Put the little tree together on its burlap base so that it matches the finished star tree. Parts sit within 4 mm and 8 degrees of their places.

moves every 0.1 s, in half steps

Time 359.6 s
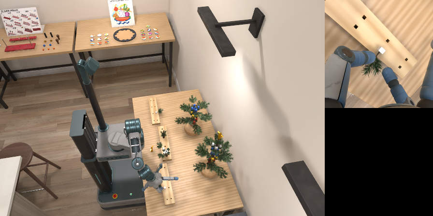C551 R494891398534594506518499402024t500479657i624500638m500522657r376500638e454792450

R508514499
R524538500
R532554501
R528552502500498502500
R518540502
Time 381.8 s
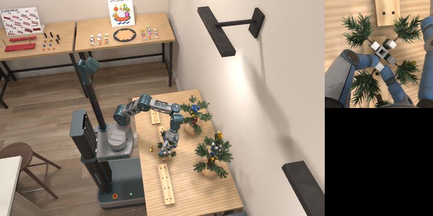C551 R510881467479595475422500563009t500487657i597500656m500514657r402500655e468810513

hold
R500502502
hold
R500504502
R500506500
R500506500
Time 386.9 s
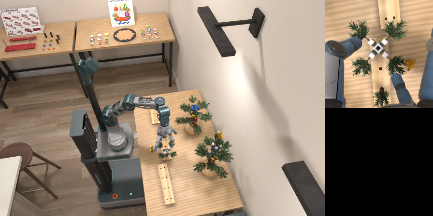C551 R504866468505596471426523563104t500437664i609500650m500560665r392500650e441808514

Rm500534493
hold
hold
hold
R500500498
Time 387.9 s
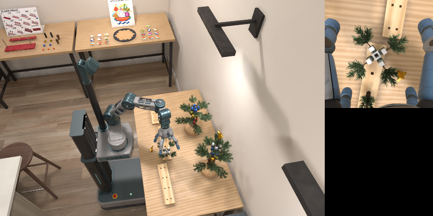C551 R505865461505596472408516536161t500407657i593500657m500593658r406500657e442805512

R506492455500424518500e499470486
R502496456500414518500e495466486
R501498462501406516500e493464487
R498502472503400514500e491464491
R495504484505398510500e493466493
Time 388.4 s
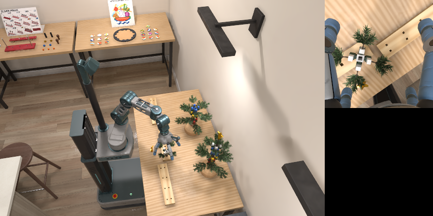C551 R506865452511597479411500454161t500407657i593500657m500593658r406500657e442796509

R494506497504398506500e494470497
R493508509506402501500e496476498
R494508519506406496500e500480500
R496506524503414492500e500484502
R498504528503424488500e502490504
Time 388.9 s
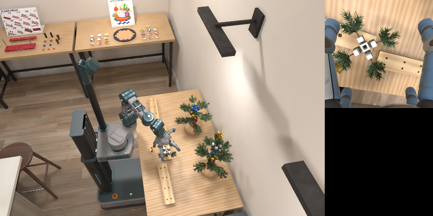C551 R505866456524597496477502403161t500407657i593500657m500593658r406500657e441789509

R499502530503436488500e506494501
R500502526501450488500e506496501
R502500520501464490500e506498499
R501500512501480494500
R501500506502492498500
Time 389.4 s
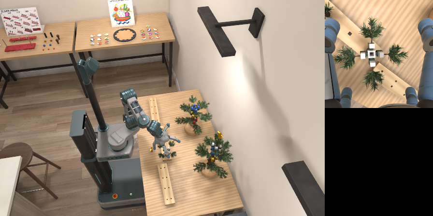C551 R505867462532595506513502401161t500407657i593500657m500593658r406500657e442789510

hold
hold
R500500498
R500500498500500500500
hold
Rt500510500i490500500m500491500r510500500
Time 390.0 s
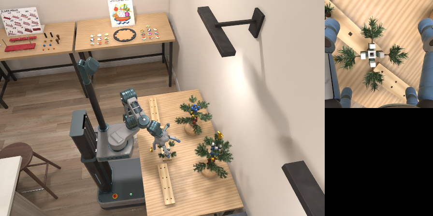C551 R505867462532595507513503401161t500407657i593500657m500593658r406500657e442789510

R500504500t500512500i487500500m500488500r513500500
R498516498t500512500i488500500r512500500
R498540498t500511500i489500500m500490499r511500500
R500556498t500512500i488500500m500490499r512500500
R500552498t500511500i488500500m500489500r512500500
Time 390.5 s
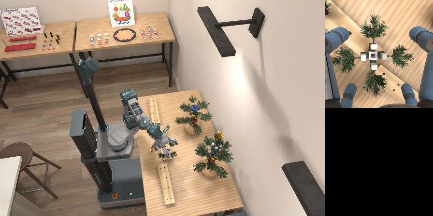C551 R505874462532595507513503401133t500426658i576500658m500578658r423500658e443789508

R500536498t500511500i489500500m500488500r511500500
Rt500511500i488500500m500488500r511500500
Rt500511500i488500500m500489500r511500500
Rt500511500i488500500m500489500r511500500
R500500500t500512500i488500500m500488500r511500500
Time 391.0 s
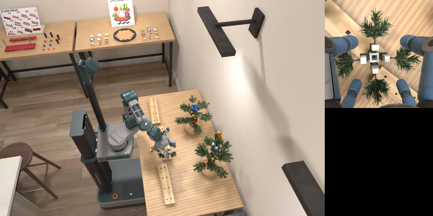C551 R505879462532595507513503401100t500443658i559500658m500561658r440500658e443789507

Rt500512500i488500500m500488500r512500500
Rt500512500i488500500m500488500r512500500
Rt500513500i488500500m500488500r512500500
Rt500513500i487500500m500488500r512500500
Rt500506500i488500500m500487500r513500500
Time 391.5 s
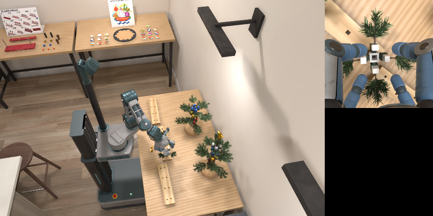C551 R505879462532595507513503401063t500462658i541500658m500544658r457500658e443789507

Rt500505500i494500500m500489500r506500500
Ri496500500m500494500r506500500
R500502500t500504499i496500499m500497499r504500499
R500518504t500501500i498500500m500499500r503500500
R503536508m500499500r502500500
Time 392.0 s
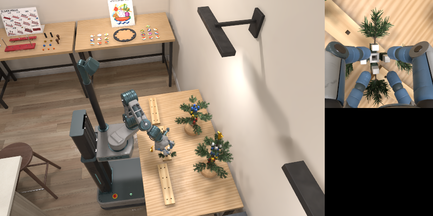C551 R505880462532595507513503401047t500468657i533500657m500534657r466500657e443789507

R503548508502500500500t500499500
R502548506
R500538502500502500500
R500526502
R500512502
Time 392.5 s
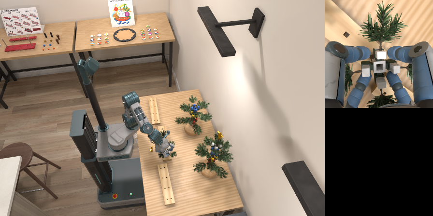C551 R505891463532595507512504401047t500467657i533500658m500533658r467500658e446790503

hold
hold
R500500496
R499502494
hold
hold
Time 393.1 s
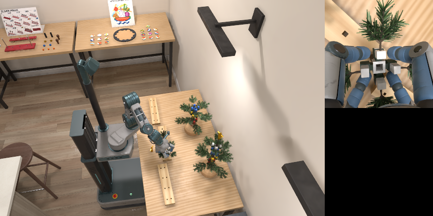C551 R505891462532595507512504401047t500467657i533500658m500533658r467500658e446790502

hold
Rt500505500i494500500m500495500r505500500
hold
Rt500505500i494500500m500495500r506500500
Rt500505500i494500500m500495500r506500500
Rt500505500i494500500m500495500r505500500
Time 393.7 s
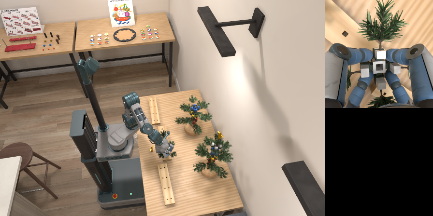C551 R505891462532595507512503401036t500473657i526500658m500528658r473500658e446790502

Rt500505500i494500500m500495500r506500500
Rt500505500i499500500m500495500r501500500
Rt500500499m500494500
Rt500503499i493500497m500495498r507500497
Rt500506497i487500495m500492496r512500495
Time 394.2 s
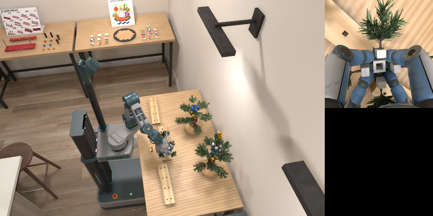C551 R505891462532595507512503401028t500476657i524500658m500523658r474500658e446790502

Rt500509496i484500493m500488493r515500493
Rr514500494
Rt500507497m500489495
R500498500
R500492500
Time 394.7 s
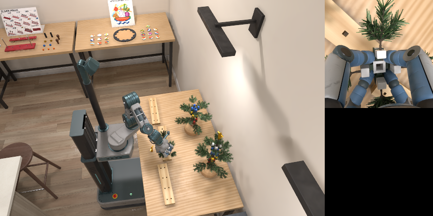C551 R505891463532595507512503401026t500478657i523500658m500523657r476500658e446790502

R498486500
R498482500
R500480500
R500476500
R498482500
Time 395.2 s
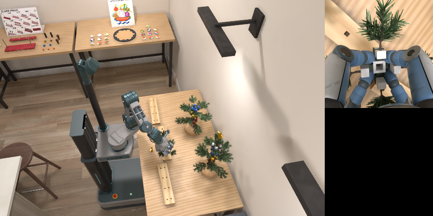C551 R505886463532595507512503401026t500478657i523500658m500523657r476500658e445789505

R498490500
hold
hold
hold
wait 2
Re508494501
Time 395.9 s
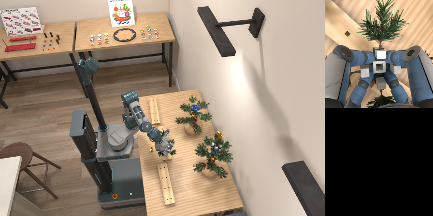C551 R505885463532595507512503401026t500478657i522500658m500523657r476500658e445789505

hold
hold
hold
R500496502
R502482498
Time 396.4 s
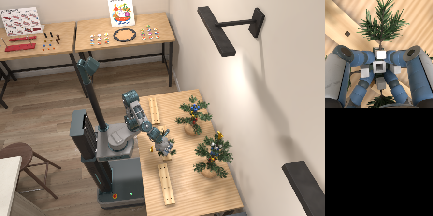C551 R505885463532595507512504401026t500478657i522500658m500523657r476500658e445788506

R498462502
R490444523e478506544
R484434548e465514565
R483430566e458518574
R482426578e456516570
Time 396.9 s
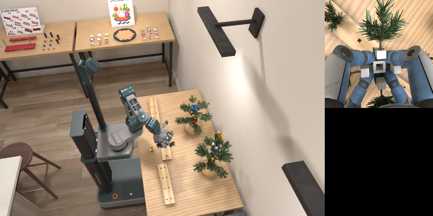C551 R502869473532594506512503401026t500478657i522500658m500522657r476500658e438791518

R485424580e461516557
R488426575
R494428577
R501430582
R511432583
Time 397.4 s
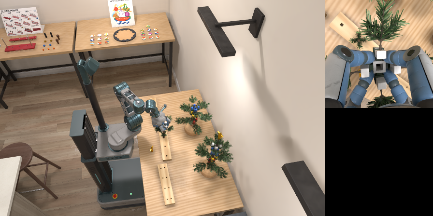C551 R500849494532595506512502401026t500478657i522500658m500522657r476500658e428793529

R519434583504502500500
R527434582504504500500i486499494r513499494
R533436580504504500500i486499494r513499494
R536442569502500500500i486499494r513499494
R539446557502496500500i486499494r513499495
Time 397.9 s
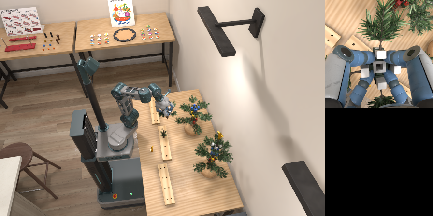C551 R507834512532595506509503400026t500478657i522500658m500522657r476500657e426789522

R538456547502494500500i486499494r513499495e580492443
R531476532i486499494r513499495e563498439
R519488516i486499494r513499494e539500433
R507492507502498500500i486499494r513499494e526502426
R506492503502496502500i486498494r513498494e526502426
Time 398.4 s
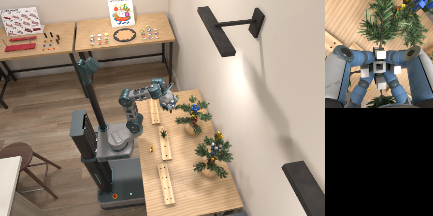C551 R513826520532595506512503401026t500478657i522500658m500522657r476500658e440789506

R510494505502496502500i486498494r513498494e530498429
R509492509i486498494r513498494e533500433
R507492511502498500500i486498494r513498494e527500444
R509490509i486498494r513498494e520500456
R509490509502498500500i486498494r513498494e517500464
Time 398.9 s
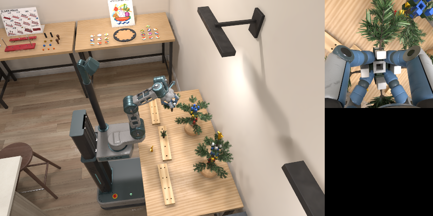C551 R516823523531595507513503401026t500478657i522500658m500522657r476500658e447789491

R509490509500496500500i486498494r513498494e514500473
R509490509i486498494r513498494
R509488511i486498494r513498494
R524476524500498500500i486498494r513498494
R545458538500494500500i486498494r513498494
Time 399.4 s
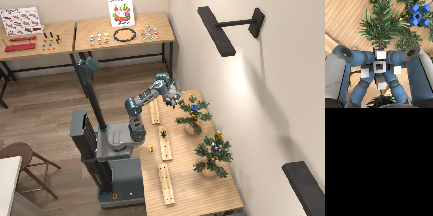C551 R520819527530595507516503401026t500478657i522500658m500522657r476500658e452788486

R552460544i486498494r513498494
R543474537502496500500i486498494r513498494
R526488522i486498493r513498494
Ri486498493r513498494
R504496500i486498493r513498494
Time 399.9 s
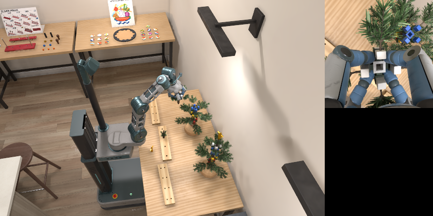C551 R528815534529595509518503402026t500478657i522500657m500522657r476500658e462789490

Ri486498494r513498494
Ri486498494r513498494
R506492498500498496500i486498494r513498494
R511478493499496494500i486498494r513498494
R523468490501498492500i486498494r513498494
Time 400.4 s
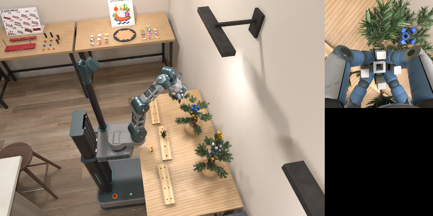C551 R530811533532594509520503402026t500478657i522500658m500522657r476500658e462789491

R535464489501500492500i486498494r513498494
R549472484501500490500i486498494r513498494
R559482483503500490500i486498494r513498494
R563494481i486498494r513498494
R565504483502500496500i486498494r513498494
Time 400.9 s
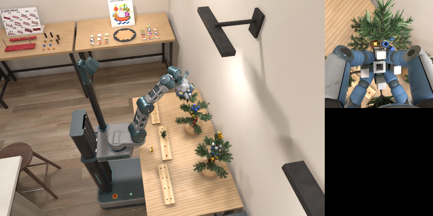C551 R544807529538592511520504402026t500478657i522500658m500522657r477500658e470792492

R565516487i486498494r513498494
R559526489i486498494r513498494
R549530490498500502500i486498494r513498494
R538528493498500504500i486498494r513498494
R530524496497500506500i486498494r513498494
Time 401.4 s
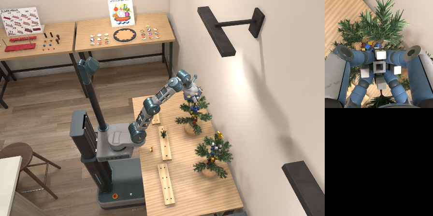C551 R557814526536593511520503402026t500478657i522500658m500522657r477500658e481796494

R522520496497500506500i486498494r513498494
R518520498497500508500i486498494r513498494
R514518501497500510500i486498494r513498494
R508512501497500510500i486498494r513498494
Ri486498494r513498494
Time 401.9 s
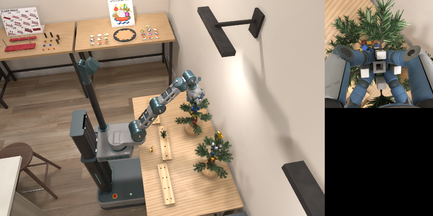C551 R561818526529595509520503402026t500478657i522500658m500522657r477500658e490802500

Rt500507497i486498494r513498494
Ri486498494r513498494
Ri486498494r513498494
R502504502i486498494r513498494
R502506504500502500500i486498494m501490495r513498494
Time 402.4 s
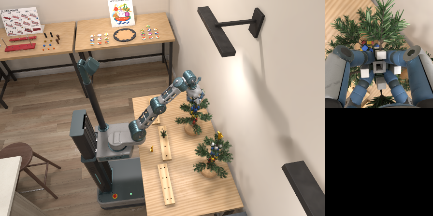C551 R561819526528596508520502402026t500478657i522500658m500522657r477500658e491803501

R502506504i486498494m501490495r513498494
R500508504i486498494m501490495r513497494e494492502
R500508504500500502500i486497494r513497494e490492503
R498506502i486497494r513497494e490492499
R500506502i486497494m501490496r513497494e492494497
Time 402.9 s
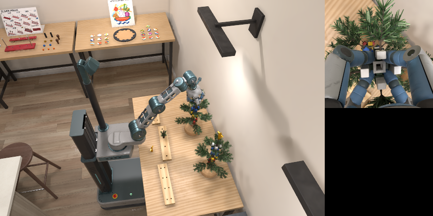C551 R561821527527596508519503402026t500478657i522500658m500522657r477500658e489801501

R500508500i486497494m501490496r513497494e491494493
Ri486497494m501490496r513497494e494496495
R500504502i486497494r512497494
R502500502i486497494r512497494
Ri486497494m501490496r512497495
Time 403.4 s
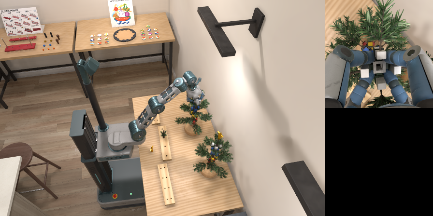C551 R561821528528596508519503402026t500478657i522500658m500522657r477500657e488801501

R500500500i486497494m501490496r512497495
Ri486497494m501490496r512497495
Ri486497494m501490496r513497495
Ri486497494m501490496r513497495
R500494500i486497494m501490496r513497495
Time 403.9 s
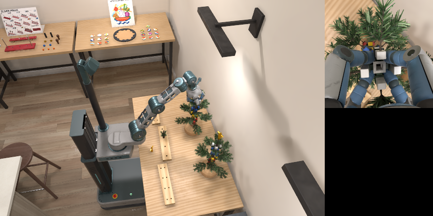C551 R561821527527596508519503402026t500478657i522500658m500522657r477500658e488801501

R498486496i486497494m501490496r512497495
R496486496i486497494m501490495r513497494
Ri486497494m501490495r513497494
Ri486497494m501490495r513497494
Ri486497494m501490496r513497494
Ri486497494m501490496r512497494
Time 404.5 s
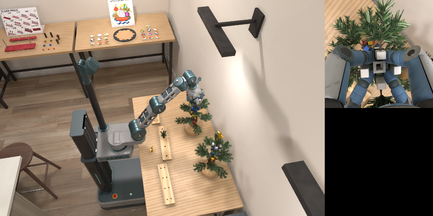C551 R560819527527596508519503402026t500478657i522500658m500522657r477500658e490802502

R500500500i486497494m501490496r512497494
R500502500500498502500i486497494m501490496r512497494
R498506498i486497494m501490496r512497495
R498506498i486497494m501490496r512497495
R496504498i486497494m501490496r512497495
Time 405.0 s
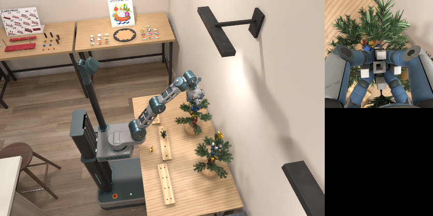C551 R560820527527596508520503402026t500478657i522500658m500522657r477500657e489802501

R498506500i486497494m501490496r513497495
R500508502i486497494m501490496r513497495
R500506498i486497494m501490496r513497495
R500506498i486497494m501490495r513497494
R500506498i486497494m501490495r513497494
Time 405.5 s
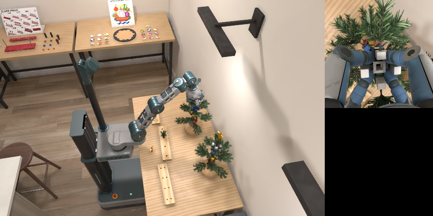C551 R560822527527596508520503402026t500478657i522500658m500522657r477500658e487800499

R500506498i486497494m501490496r513497494
R498508498i486497494m501491496r512497494
R498510500i486497494m501491496r512497494
R498510500i486497494m501490496r512497494
R498510500502500500500i486497494m501490496r513497494
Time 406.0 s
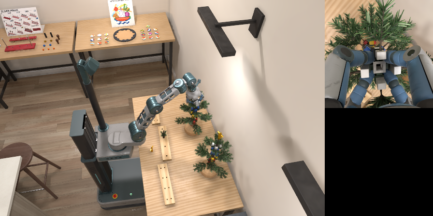C551 R560825527527596508520503402026t500478657i522500658m500522657r477500657e485798498

R498510500i486497494m501490496r513497495
R500508500i486497494m501491496r512497495
Ri486497494m501491496r512497495
R500500500t500506498i486497494m501491496r512497494
Ri486497494m501491496r512497494
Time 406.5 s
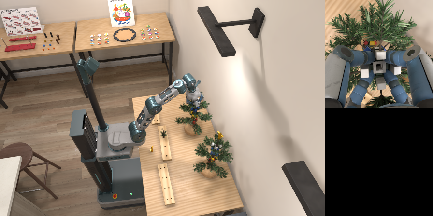C551 R560826527527596509520504402026t500478657i522500658m500522657r477500658e484798496

Rt500507497i486497494m501491496r512497494
Ri486497494m501491496r512497495
Ri486497494m501491496r512497495
Rt500506498i486497494m501491496r512497495
Rt500504498i490498496m501493497r509498496
Rt500501499i497499499m500498499r503499499
Rt500499500i501500500m500501500r499500500
Rt500497500i503500500m500503500r497500500
Rt500495500i506500500m500506500r495500500
Rt500490500i511500499m500510500r490500499
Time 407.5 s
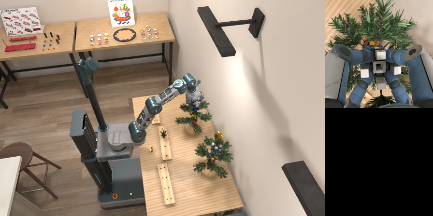C551 R560826527527596509520504402032t500475657i526500658m500525657r474500658e484798497

Ri509500500r492500500
Rt500495501i505500500m500505501r496500500
R500498500i501500500m500501500
R500488500
R500476500
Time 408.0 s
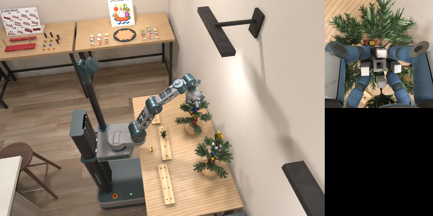C551 R560825527526596509520504402048t500467658i534500658m500533657r467500657e484798497

R498468500
R496464500500500496500
R490458499501500494500
R484454495501500492500
R479458494501500494500
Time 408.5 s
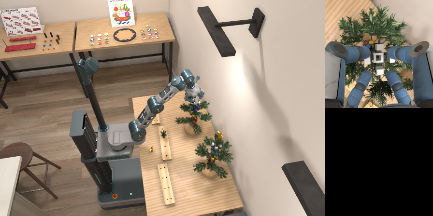C551 R558814526530595510521504402047t500467658i533500658m500533657r467500657e487800500

R473462490501500494500
R461468487502500496500
R446472482502500496500
R438480481
R440486483
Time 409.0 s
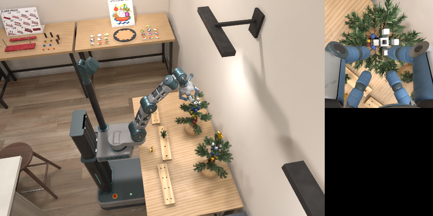C551 R546806523535593511521504402047t500467658i533500658m500533657r467500657e473792494

R463492491
hold
R502502500
hold
R500498498498498500500t500506500i495500500m500496500r505500500
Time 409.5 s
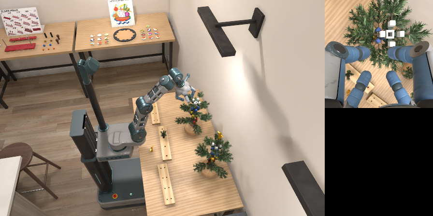C551 R542806522534593511521504402047t500467658i533500658m500533657r467500657e469791492

R497490492496490500500
R496488480490478503500t500506500i495500500m500496500r505500500
R488498457484460505500t500501500i499500500m500499500r501500500
R479518440479442508500t500504498i494500498m500495498r506500498e500500452
R470538426475428510500t500501500i499500500m500501500r501500500e476494430
